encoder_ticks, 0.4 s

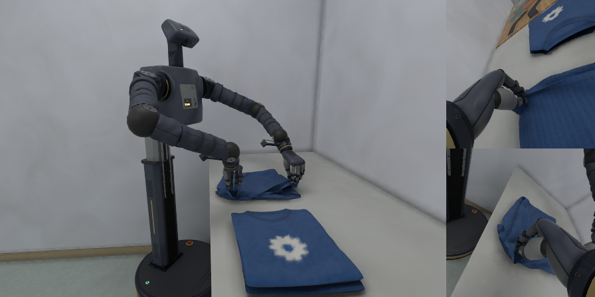R joints 64 47 -99 100 113 -47 -79, 385 -109 60, -4 9 -99, -36 93 10, 0, tips 16 40 124, 22 48 125, 7 48 126, -13 47 122, -27 49 109. L joints 62 32 -90 81 51 -29 23, 611 66 64, 10 -9 -99, -75 64 -14, 0, tips 15 -38 126, 21 -53 126, 7 -53 128, -13 -47 122, -28 -49 110. Torso joints 800. Base. Camera 805 -940 447, -46 86 -23, 88 47 -2
2781,2581,920,3185,3331,1508,1154,0,16,40,124,22,48,125,7,48,126,-13,47,122,-27,49,109,2755,2410,1027,2965,2631,1717,2314,0,15,-38,126,21,-53,126,7,-53,128,-13,-47,122,-28,-49,110,800,0,0,2048

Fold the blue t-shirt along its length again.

2811,2591,922,3226,3326,1501,1198,0,20,77,104,18,27,114,5,37,119,-13,48,122,-27,49,109,2777,2432,1030,3001,2649,1693,2313,0,20,-81,103,19,-31,115,5,-37,119,-12,-47,121,-28,-49,110,800,0,0,2048
